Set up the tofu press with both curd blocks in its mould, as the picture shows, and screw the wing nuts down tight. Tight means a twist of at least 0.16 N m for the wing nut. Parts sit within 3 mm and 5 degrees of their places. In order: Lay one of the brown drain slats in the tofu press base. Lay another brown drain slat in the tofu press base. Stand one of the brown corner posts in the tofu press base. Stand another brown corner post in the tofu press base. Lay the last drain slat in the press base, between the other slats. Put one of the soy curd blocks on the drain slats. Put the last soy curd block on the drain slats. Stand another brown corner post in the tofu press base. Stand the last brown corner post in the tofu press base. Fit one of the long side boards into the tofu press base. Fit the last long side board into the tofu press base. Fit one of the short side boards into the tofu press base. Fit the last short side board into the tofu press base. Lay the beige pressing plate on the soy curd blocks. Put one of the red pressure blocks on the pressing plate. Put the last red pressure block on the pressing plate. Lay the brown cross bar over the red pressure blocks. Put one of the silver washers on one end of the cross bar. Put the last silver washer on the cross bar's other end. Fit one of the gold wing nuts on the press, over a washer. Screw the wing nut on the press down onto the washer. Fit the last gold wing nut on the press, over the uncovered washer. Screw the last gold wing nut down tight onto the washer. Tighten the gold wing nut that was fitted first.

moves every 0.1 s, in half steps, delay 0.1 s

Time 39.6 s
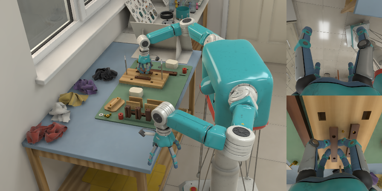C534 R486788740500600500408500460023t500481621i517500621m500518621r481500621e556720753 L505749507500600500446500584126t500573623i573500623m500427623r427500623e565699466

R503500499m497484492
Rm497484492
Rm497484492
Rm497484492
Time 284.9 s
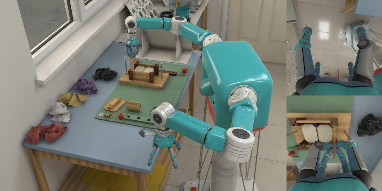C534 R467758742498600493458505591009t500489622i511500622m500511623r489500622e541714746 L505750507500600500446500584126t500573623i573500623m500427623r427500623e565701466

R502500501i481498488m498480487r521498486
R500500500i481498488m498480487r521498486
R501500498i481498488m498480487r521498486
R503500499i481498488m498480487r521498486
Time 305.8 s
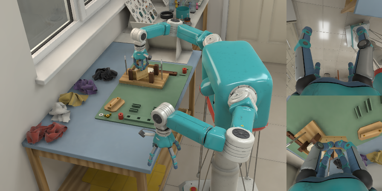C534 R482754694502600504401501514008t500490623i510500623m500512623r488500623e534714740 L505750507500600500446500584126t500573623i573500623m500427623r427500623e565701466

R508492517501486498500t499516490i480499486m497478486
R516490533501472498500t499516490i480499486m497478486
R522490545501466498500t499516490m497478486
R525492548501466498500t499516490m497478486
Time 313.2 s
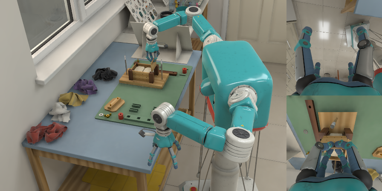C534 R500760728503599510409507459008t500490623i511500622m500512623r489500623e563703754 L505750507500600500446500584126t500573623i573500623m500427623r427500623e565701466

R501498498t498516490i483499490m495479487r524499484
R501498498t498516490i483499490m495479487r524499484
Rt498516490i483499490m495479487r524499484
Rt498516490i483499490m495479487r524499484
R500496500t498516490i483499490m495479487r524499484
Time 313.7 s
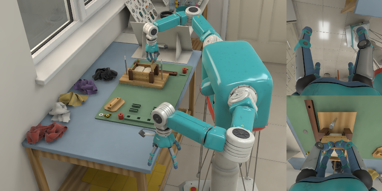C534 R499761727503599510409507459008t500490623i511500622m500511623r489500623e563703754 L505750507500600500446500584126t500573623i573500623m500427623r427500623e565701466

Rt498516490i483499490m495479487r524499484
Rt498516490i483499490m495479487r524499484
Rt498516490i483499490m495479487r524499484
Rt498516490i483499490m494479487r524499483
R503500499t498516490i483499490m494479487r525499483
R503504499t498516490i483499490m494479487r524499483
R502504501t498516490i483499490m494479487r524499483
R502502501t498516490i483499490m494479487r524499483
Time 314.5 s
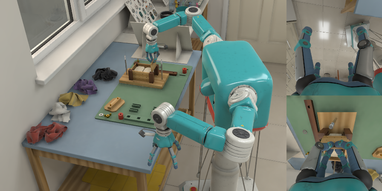C534 R499762727503599510409507459008t500490623i511500622m500511623r489500623e563704754 L505750507500600500446500584126t500573623i573500623m500427623r427500623e565701466

R502502501t498516490i483499490m494479487r524499483
R502502501497500501500t498516490i483499490m494479487r524499483
R501502503t498516490i483499490m494479487r524499483
R503500503497500503500t498516490i483499490m494479487r524499483
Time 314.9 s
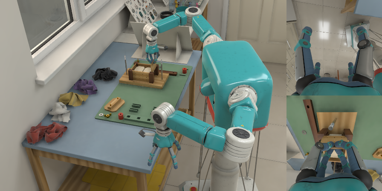C534 R499763727503600509409506459008t500490623i511500622m500511623r489500623e563704754 L505750507500600500446500584126t500573623i573500623m500427623r427500623e565701466

R504502502t498516490i484499490m494479487r524499483
R504502502497500501500t498516490i484499490m494479487r524499483
R501500503497500501500t498516490i484499491m494479487r524499484
R501500503497500503500t498516490i484499491m494479487r524499484
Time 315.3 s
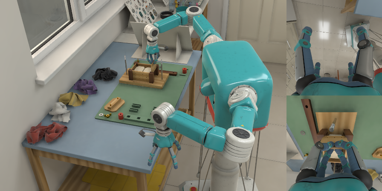C534 R500764728501600507409504458008t500490623i511500622m500511623r489500623e565703755 L505750507500600500446500584126t500573623i573500623m500427623r427500623e565701466

R501502503497500503500t498516490i484499491m494479487r524499484
R501502503497500501500t498516489i484499490m494479487r524499483
Rt498516489i484499490m494479487r524499483
Rt498516490i484499490m494479487r524499483
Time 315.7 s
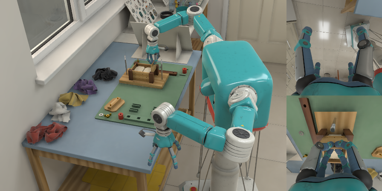C534 R500765728500600505409502458008t500490623i511500623m500511623r489500623e566703755 L505750507500600500446500584126t500573623i573500623m500427623r427500623e565701466

Rt498516490i484499490m494480487r524499483
Rt498516490i484499490m494480487r524499483
Rt498516490i484499490m494480487r524499483
Rt498516490i484499490m494480487r524499483
Rt498516490i484499490m494480487r524499483
R503500499t498516490i484499490m494480487r524499483
R503504499499500502500t498516490i484499490m494480487r524499483
R502508501t498516490i484499490m494480487r524499483
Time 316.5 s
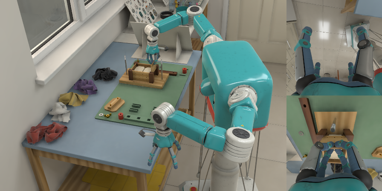C534 R500765728500600505409502458008t500490623i511500622m500511623r489500623e566703755 L505750507500600500446500584126t500573623i573500623m500427623r427500623e565701466

R500508500t498516490i484499490m494480487r524499483
R500508500t498516491i484499491m494480488r524499484
R500508500t498516491i484499491m494480488r524499484
R503506499t498516490i484499491m494480487r524499483
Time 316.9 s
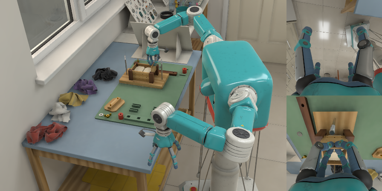C534 R500768728500600505409502458008t500490623i511500622m500511623r489500623e565704755 L505750507500600500446500584126t500573623i573500623m500427623r427500623e565701466

R503506499t498516490i484499491m494480487r524499483
R501506498t498516490i484499491m494480488r524499484
R501508498t498516490i484499491m494480488r524499484
R501508498t498516490i484499491m494480487r524499483
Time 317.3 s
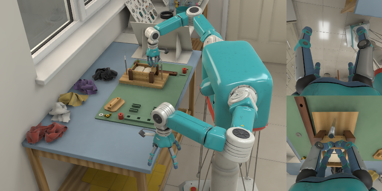C534 R500770728500600504409502458008t500490623i511500622m500511623r489500623e565704755 L505750507500600500446500584126t500573623i573500623m500427623r427500623e565701466

R502506501t498516490i484499491m494480487r524499483
R502506501t498516490i484499491m494480487r524499483
R502506501t498516490i484499491m494480488r524499484
R502508501t498516490i484499491m494480488r524499484e500494500
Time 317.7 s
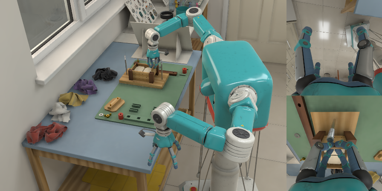C534 R500772728500600505409502458008t500490623i511500622m500511623r489500623e565705755 L505750507500600500446500584126t500573623i573500623m500427623r427500623e565701466

R502508501t498516490i484499491m494480488r524499484
R502506501t498516490i484499491m494480487r524499483
R504506500t498516490i484499491m494480487r524499483
R502506501t498516490i484499491m494480488r524499484
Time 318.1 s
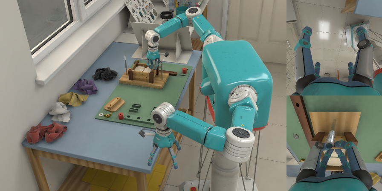C534 R500775728500600504409502458008t500490623i511500622m500511623r489500623e565705755 L505750507500600500446500584126t500573623i573500623m500427623r427500623e565701466

R502506501t498516490i484498491m494480488r524499484
R502506501t498516490i484498491m494480488r524499484
R500504500t498516490i484498491m494480488r524499484
R500502500t498516490i484498491m494480488r524499484
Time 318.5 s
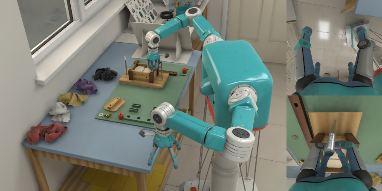C534 R500777728500600504409501458008t500490623i511500622m500511623r489500623e564706755 L505750507500600500446500584126t500573623i573500623m500427623r427500623e565701466

Rt498516490i484498491m494480488r524499484
R500500500t498516490i484498491m494480488r524499484
R500500500t498516490i484498491m494480488r524499484
R502500501t498516490i484498491m494480488r524499484
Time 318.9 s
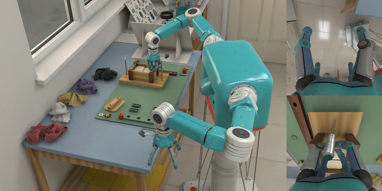C534 R500778728500600504409502458008t500490623i511500622m500511623r489500623e564706755 L505750507500600500446500584126t500573623i573500623m500427623r427500623e565701466

Rt498516490i484498491m494480488r524499484
Rt498516490i484498491m494480488r524498484
Rt498516490i484498491m493480488r524498483
Rt498516490i484498491m493480488r524498483
Rt498516490i484498491m493480488r524498483
Rt498516490i484498491m493480488r524498483
R500498500t499511494i490499495m497487493r517499490
Rt500503499i497500499m499497499r504500498
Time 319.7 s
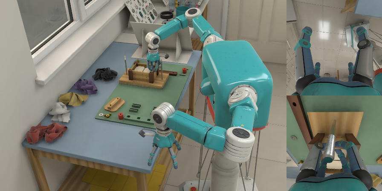C534 R500778728500600504409501458008t500490623i511500623m500511623r489500623e564706755 L505750507500600500446500584126t500573623i573500623m500427623r427500623e565701466

R500496500t500499500i501500500m500501500r499500500
Rt500498500i502500500m500502500r498500500
Rt500497499i504500499m500503499r497500499
Rt500494499i505500499m500505499r495500499
Rt500486499i514500500m500513500r488500499
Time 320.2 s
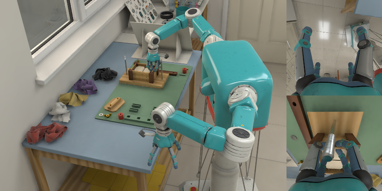C534 R500778728500600504409502458016t500485623i515500622m500515622r485500623e564706755 L505750507500600500446500584126t500573623i573500623m500427623r427500623e565701466

Rt500488500i512500501r489500500
Rt500493501i507500501m500507501r493500501
Rt500499500
Rt500501500
R502492501t500494500i506500500m500506500r494500500
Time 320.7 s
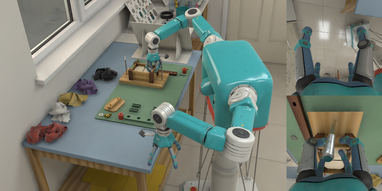C534 R500778728500600504409502458037t500475623i525500623m500525623r475500623e564706755 L505750507500600500446500584126t500573623i573500623m500427623r427500623e565701466

R503480499t500490500i510500500m500509500r491500500
R502466496
R494454493
R478450486
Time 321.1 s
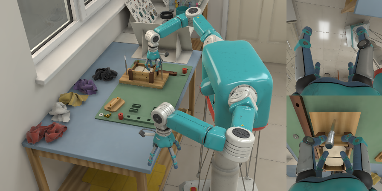C534 R499772728499600505409501458055t500465623i534500623m500534623r467500624e564704755 L505750507500600500446500584126t500573623i573500623m500427623r427500623e565701466

R455466474
R439486460498500499500
R435496454498502499500
R438500451499506502500
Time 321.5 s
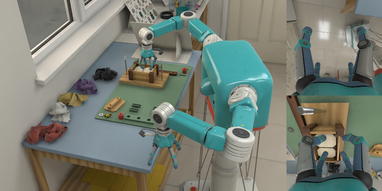C534 R487768720500600503409502459056t500465623i535500623m500534623r466500624e552712751 L505750507500600500446500584126t500573623i573500623m500427623r427500623e565701466

R444500449499506502500
R446500448499506502500
R445504446499506502500
R446506444498506499500
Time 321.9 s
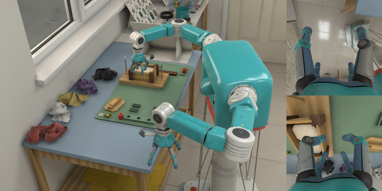C534 R475769708499600503407501463056t500465623i535500623m500534623r466500624e538719743 L505750507500600500446500584126t500573623i573500623m500427623r427500623e565701466

R449504443498506499500
R449504441499506502500
R450506439499506502500
R449508441499504502500
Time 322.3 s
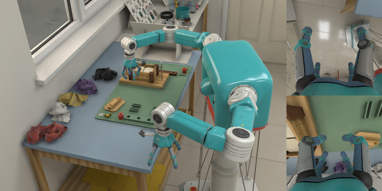C534 R463771695500600502405501468056t500465623i535500623m500534623r466500624e525723732 L505750507500600500446500584126t500573623i573500623m500427623r427500623e565701466

R449510441499504502500
R451510442497506501500
R452510440497506501500
R451510442499506502500
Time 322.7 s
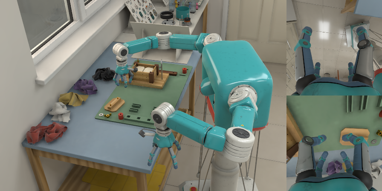C534 R452774682500600500404500472056t500465623i535500623m500534623r466500624e515726718 L505750507500600500446500584126t500573623i573500623m500427623r427500623e565701466

R453510442499506502500
R455510448
R461516455499502502500
R472522464
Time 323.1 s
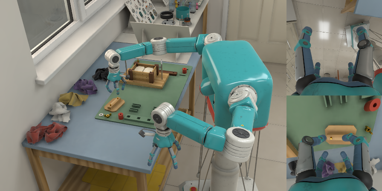C534 R442778671500600500403500474056t500465623i535500623m500534623r466500624e508726701 L505750507500600500446500584126t500573623i573500623m500427623r427500623e565700466

R486526481
R496526494
R500522500
R500518500
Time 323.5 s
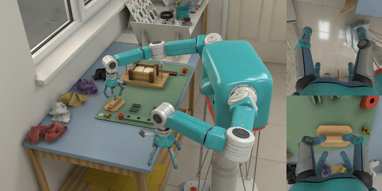C534 R440784668499600500403499475056t500465623i535500623m500534623r466500624e507729696 L505750507500600500446500584126t500573623i573500623m500427623r427500623e565701466

R500514500
R502512501
R502510501
R502506501
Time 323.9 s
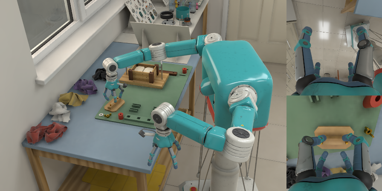C534 R439787668499600500403499475056t500465623i535500623m500534623r466500624e507730695 L505750507500600500446500584126t500573623i573500623m500427623r427500623e565701466

R502504501
R500502500
R500502500
R501500498
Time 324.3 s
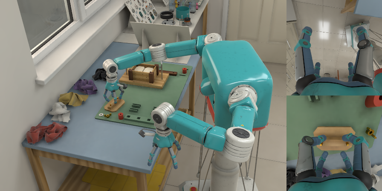C534 R439789668499600500403499475056t500465623i535500623m500534623r466500624e507731695 L505750507500600500446500584126t500573623i573500623m500427623r427500623e565701466

R503502499
hold
R502498501
hold
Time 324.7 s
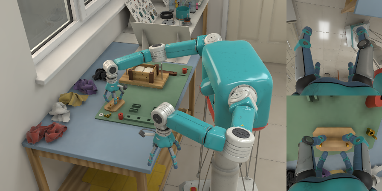C534 R439790668499600500403499475056t500465623i535500623m500534623r466500624e507731695 L505750507500600500446500584126t500573623i573500623m500427623r427500623e565701466

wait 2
R499500502
R497502501
R497500501
R497500501500500500500
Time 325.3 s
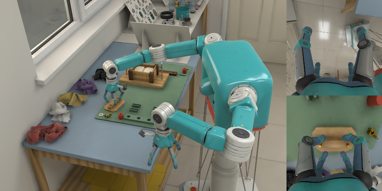C534 R439791669499600500403499475056t500465623i535500623m500534623r466500624e507732694 L505750507500600500446500584126t500573623i573500623m500427623r427500623e565701466

R497504501
R498506499
R500504500
R500504500
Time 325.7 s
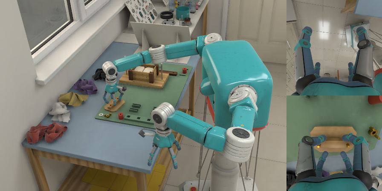C534 R438793669499600500403499475056t500465623i535500623m500534623r466500624e507732692 L505750507500600500446500584126t500573623i573500623m500427623r427500623e565701466

R503506499
R503506499
R502506501
R502506501
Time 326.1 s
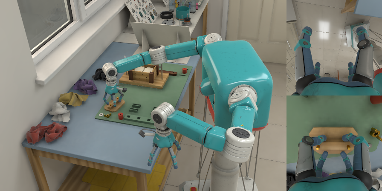C534 R438795669499600500403499475056t500465623i535500623m500534623r466500624e507733691 L505750507500600500446500584126t500573623i573500623m500427623r427500623e565701466

R503502499
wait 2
Rt500501500i498500500m500498500r502500500
Rt500505500i495500500m500495500r506500500
R502498501m500495500
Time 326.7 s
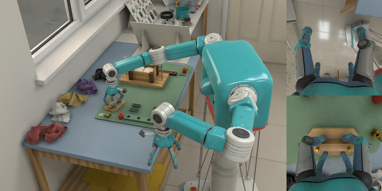C534 R438795668499600500403499475055t500466623i534500623m500534623r467500624e507733691 L505750507500600500446500584126t500573623i573500623m500427623r427500623e565701466

Rt500505500i495500500m500495500r506500500
Rt500505500i495500500m500494500r506500500
Rt500505500i495500500m500495500r506500500
Rt500505500i495500500m500494500r506500500
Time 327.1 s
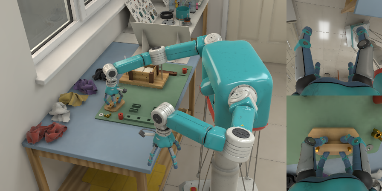C534 R438796669499600500403499475042t500472623i528500623m500527623r474500624e507734691 L505750507500600500446500584126t500573623i573500623m500427623r427500623e565701466

Rt500499500i495500500m500494500r506500500
Ri499500500m500494500r501500500
Rt500503499i496500499m500497499r505500498
Rt500511496i486500494m500487494r515500493
Rt500518493i477500489m500478488r524500488
Rt500519491i473500486m500474485r526500485
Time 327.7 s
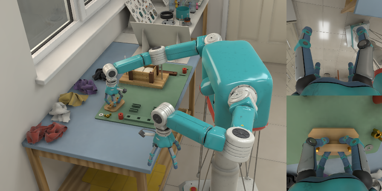C534 R438796669499600500403499475033t500475623i525500623m500522623r479500623e507734691 L505750507500600500446500584126t500573623i573500623m500427623r427500623e565701466

Rt500518492r525500486
Ri475500487m500476487
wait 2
R502484501
R505472504
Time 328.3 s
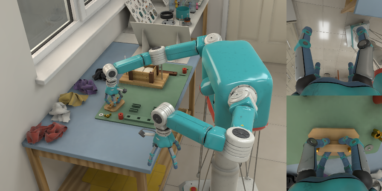C534 R438795668500600500403499475031t500476622i524500622m500521622r479500623e507733691 L505750507500600500446500584126t500573623i573500623m500427623r427500623e565701466

R508458508e499480528
R510450511
R514444517
R519444526500504500500
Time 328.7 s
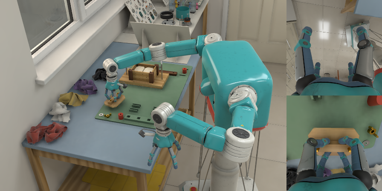C534 R440786671499600500403499475031t500476622i524500622m500521622r479500623e508729699 L505750507500600500446500584126t500573623i573500623m500427623r427500623e565701466

R521446533500518500500
R523448538498530499500
R525450537498534499500
R525452537501536498500
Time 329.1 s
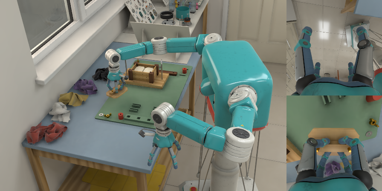C534 R445775679499600499400499493031t500476622i524500622m500521622r479500623e511726710 L505750507500600500446500584126t500573623i573500623m500427623r427500623e565701466

R527454538501536498500
R528458541500536500500
R531466544500536500500i475501487r525501486
R535474546500536500500i475501487r525501486e529486550
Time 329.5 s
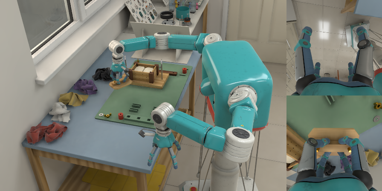C534 R451767688499600500402499521031t500476622i524500622m500521622r479500623e516723720 L505750507500600500446500584126t500573623i573500623m500427623r427500623e565701466

R538482547500536500500i475501487r525501486
R539488550500536500500i475501487r525501486
R538490549498536499500i475502487r525502486
R538492549499536497500i475502487r525502486
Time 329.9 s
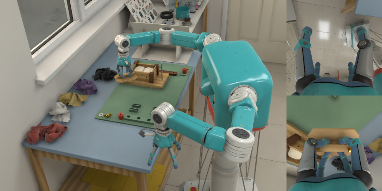C534 R459765698499600500412499547031t500476622i524500622m500521622r479500623e523722730 L505750507500600500446500584126t500573623i573500623m500427623r427500623e565701466

R539490550501536498500i475502488r525502487
R541488551500536500500i475502488m500477488r525502487
R540490552500536500500i475502488r524502487
R539494552500536500500i475502487r524502486
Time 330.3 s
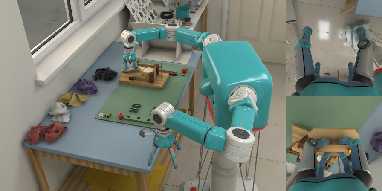C534 R467764709500600500428500569031t500476622i524500622m500521622r480500623e533720740 L505750507500600500446500584126t500573623i573500623m500427623r427500623e565701466

R536492548500536500500i475502487r524502486
R534490547500536500500i475502487r524502486
R535492550500536500500i475502488r524502487
R535496555501534498500i475502488r524502487
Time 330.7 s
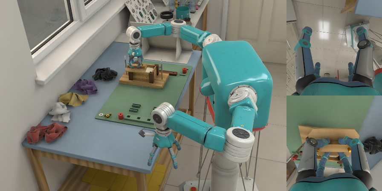C534 R474763720499600500450500586031t500476622i524500622m500521622r480500623e542717746 L505750507500600500446500584126t500573623i573500623m500427623r427500623e565701466

R533496554501520498500i475502487r524502486
R530494552500508500500i476502488r524502487
R529496548i476503488r524502487
R525498542i476503488r524503487
